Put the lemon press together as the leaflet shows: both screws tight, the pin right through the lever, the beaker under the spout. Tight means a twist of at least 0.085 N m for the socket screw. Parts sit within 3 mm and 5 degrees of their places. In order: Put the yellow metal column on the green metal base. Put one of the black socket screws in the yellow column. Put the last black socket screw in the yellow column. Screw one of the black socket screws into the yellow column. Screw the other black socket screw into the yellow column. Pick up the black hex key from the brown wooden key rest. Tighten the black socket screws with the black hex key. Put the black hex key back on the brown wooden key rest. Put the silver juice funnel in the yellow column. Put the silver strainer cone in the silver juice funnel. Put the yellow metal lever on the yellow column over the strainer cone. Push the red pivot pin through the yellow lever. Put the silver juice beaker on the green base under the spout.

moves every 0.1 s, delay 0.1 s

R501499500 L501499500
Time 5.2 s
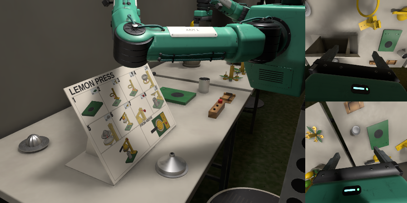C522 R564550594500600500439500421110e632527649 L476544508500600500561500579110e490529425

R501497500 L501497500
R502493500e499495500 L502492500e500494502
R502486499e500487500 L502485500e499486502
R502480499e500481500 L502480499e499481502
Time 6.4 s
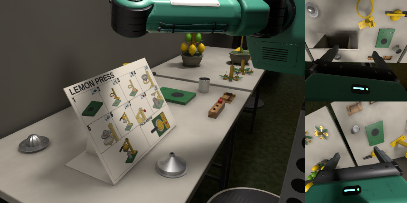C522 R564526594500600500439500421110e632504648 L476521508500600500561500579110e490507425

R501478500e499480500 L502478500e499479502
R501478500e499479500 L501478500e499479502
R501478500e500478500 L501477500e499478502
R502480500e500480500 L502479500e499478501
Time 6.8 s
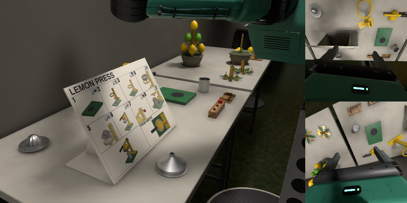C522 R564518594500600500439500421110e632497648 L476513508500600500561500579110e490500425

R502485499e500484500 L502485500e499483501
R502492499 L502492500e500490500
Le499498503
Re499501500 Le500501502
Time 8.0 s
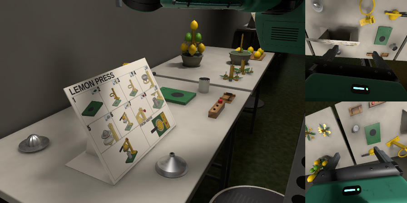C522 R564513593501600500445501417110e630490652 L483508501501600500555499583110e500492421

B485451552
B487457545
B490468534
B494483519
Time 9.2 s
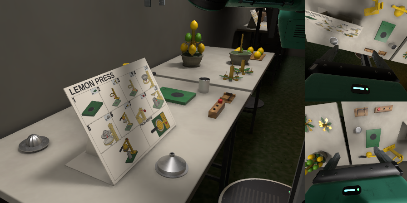C522 R568513595500600500460500409110e621490664 L504508491500600500541500591110e536492413

hold
R502501500 L501500501
R503510504e506498504 L501505508500504501500e499496504
R504521508e514496508 L498512516500508501460e497495506
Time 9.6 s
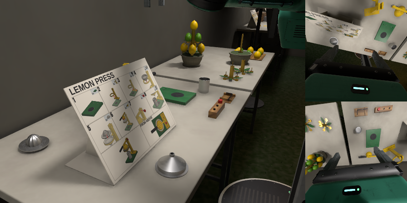C522 R568514595500600500460500409110e621490664 L503508491500600500541500591110e536492413

R505534513e520498511 L494522525501514502460e495493511
R505545517e522509511 L491532532501520502460e491501516
R505553520e522522511 L487538537501524502500e487509525
R505556521e522527510 L484543541501526502500e491507517
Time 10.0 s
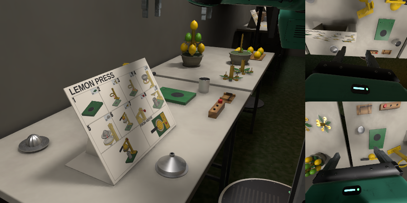C522 R569531601500600500459500409110e630491668 L499520503498600501562500578064e534490417

R506557521e522527508 L482543543500526502500e485518536
R507556521 L481540542499525502500
R507553520 L479542540499526501500
R507547519 L475542536499528501500
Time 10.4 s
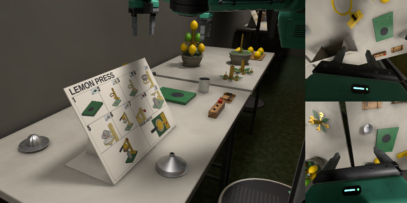C522 R572559612501600500460500409110e642505673 L489541523497600502590502544064e526499437

R506533515e514518502 L472540532499530500500
R505521511e510513501 L471538529499530499500
R503509505 L473531521499525499500
L478524512499519500500
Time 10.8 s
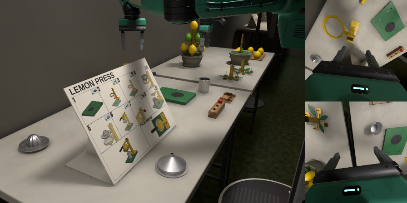C522 R573570617500600500460500409110e646510674 L478557535500600500600500506064e524504450

L486520505500511500500
L494516501
R501499499 L498509499
hold
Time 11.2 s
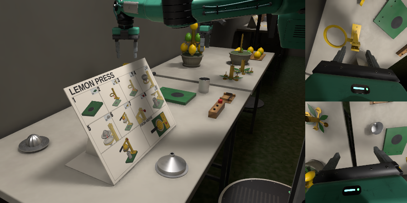C522 R573570617500600500460500409110e647510674 L472565537500600500600500493064e523508459

hold
hold
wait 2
R501498498 L502498498
R502498498
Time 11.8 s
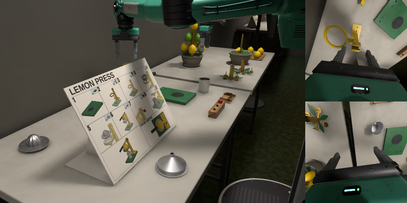C522 R573570617500600500459500409110e647510674 L472565537500600500600500493064e523508459

L502498499
hold
hold
L500507499
L499516498
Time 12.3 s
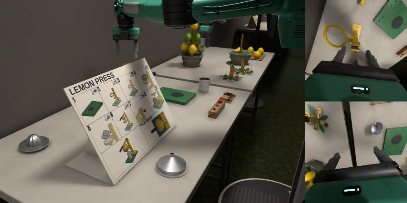C522 R574570617500600500460500409110e647510674 L472565537500600500600500493064e523509458

L499522497
L499524497
L500521499
L501514500500501501500
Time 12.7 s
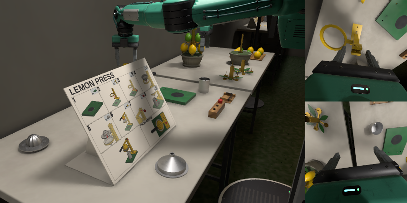C522 R574570617500600500460500409110e647510674 L472574536500600500600500493064e524513459

L501507500
L501502499500500500500
hold
L501498500500500500460
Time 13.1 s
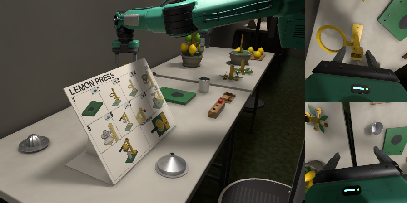C522 R574570617500600500460500409110e647510674 L471578537500600500600500492064e524515459

L501498500500500500460
L501499499500500500464
hold
hold
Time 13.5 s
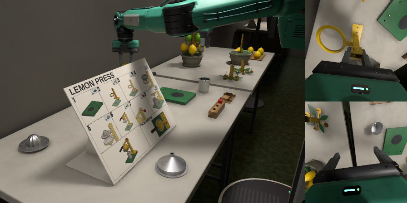C522 R574570617500600500460500409110e647510674 L472578537500600500600500492032e524515460

hold
L501489499
L501480499500499501500
L503477502501495501500
L508480504501489501500
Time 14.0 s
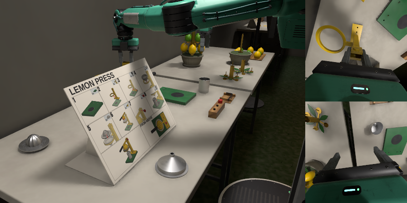C522 R573570617500600500460500409110e647510674 L471575537500600499600500493032e524513459

L512484508500479500500
L514487511500470500500e499496508
L517490513500466500500
L518490514500463501500
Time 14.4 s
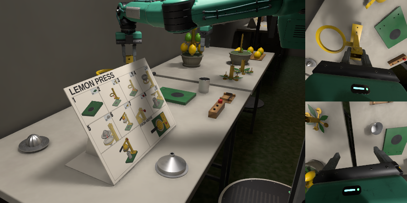C522 R574570617500600500460500409110e647510674 L476569540500600500597500523032e524511460

L520491515500463501500
L520492515501463500500
L521492516501463500500e500502512
L522493518500464500500e500500515
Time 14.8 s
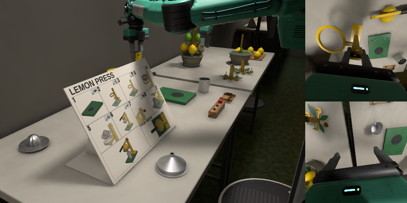C522 R574570617500600500460500409110e647510674 L483566547500600500569500572032e524513462

L523493519500464501500e501503515
L523493519500463501500e501503516
R501499499 L523493520500463500500e502503516
L523493520500463500500e502503518
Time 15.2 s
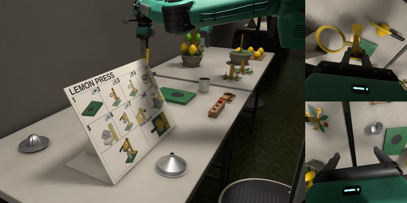C522 R574570617500600500460500409110e647510674 L493564556500600500520501598032e524514467

L523495520500462500500e503505519
L521496518500462500500e503505518
L521496518500462500500e503504519
L519496517500463500500
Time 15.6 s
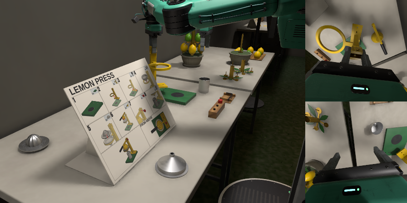C522 R574570617500600500460500409110e647510674 L502563565500600500463501593032e525516475

L518497516500464500500
L516499513500467500500
L512503509500476500500
L507507505500486500500
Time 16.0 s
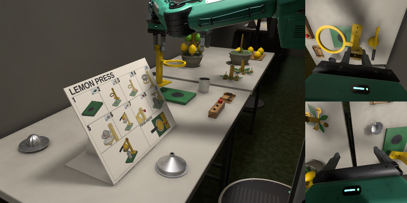C522 R574570617500600500460500409110e647510674 L510564573500600500417500556032e527520482

L503512500500493500500
L502514498
L501509497
hold
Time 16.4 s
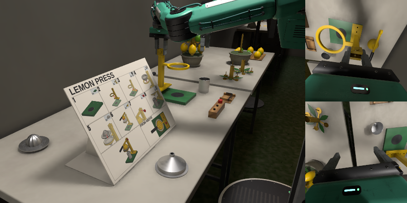C522 R574570617500600500460500409110e647510674 L511569574500600500412500548032e528523482

hold
hold
L502497499
L503498500
L504499500
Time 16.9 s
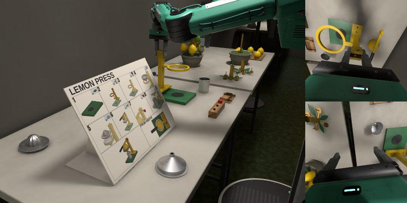C522 R574570617500600500460500409110e647510674 L511570574500600500413500549032e528523482

L503500499
L501501499e501500501
L500501499e501500501
L501501499e501500502
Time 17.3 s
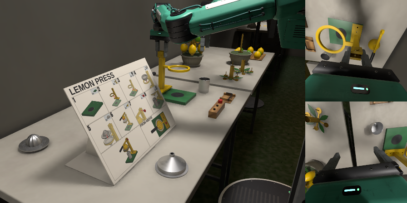C522 R574570617500600500460500409110e647510674 L512572575500600500413500549032e528524483

L501502499e501500502
L501502499e501501502
L501502499e501501502
L501500499
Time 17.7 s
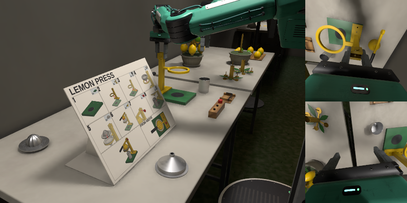C522 R574570617500600500460500409110e647510674 L512574575500600500413500549032e528524483

hold
hold
L501497499
hold
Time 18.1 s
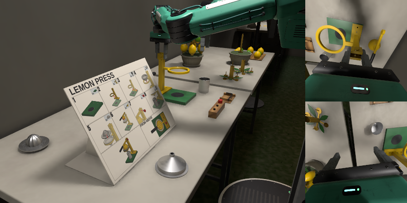C522 R574570617500600500460500409110e647510674 L512574575500600500413500549032e528524483

hold
hold
hold
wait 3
R501502489500503500500 L501499498500500500522
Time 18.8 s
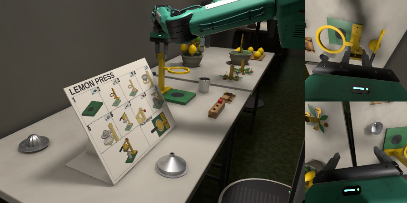C522 R574570617500600500460500409110e647510674 L512574575500600500413500549032e528524483

R501505479499508500460
R500507470497517499460
R500508466496526497460 L500498498
R500508465496532496460 L500490499
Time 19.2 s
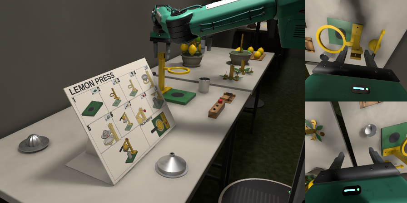C522 R574573605502600496438498422067e640514671 L512573575500600500413500549054e528524483

R500508466496535496461 L501481499501500500500
R501508465496536495500 L501475498
R501508464496536494500 L500474495
R499508464496537494500 L495478485500502500500
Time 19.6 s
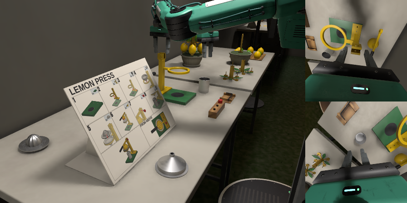C522 R574577593505599489409500458028e635520668 L512565574500600500413500549054e528521483

R499509464497537493500e482515487 L491485472500505500500
R500509463497536492500 L487486457500510500500e493492463
R501509463498536492500 L485485446500515500500e494491454
R501509465498536491500 L486484441500518500500e497491449
